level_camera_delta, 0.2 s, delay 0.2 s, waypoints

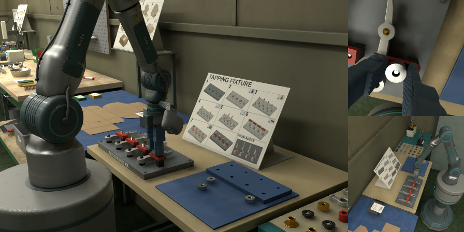R -66 493 1266, -1 100 0, 52 0 -85, 27. Base. Camera 560, -1 28 96, 100 3 0

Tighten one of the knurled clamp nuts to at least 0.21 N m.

R500500500500500499473 B500500500
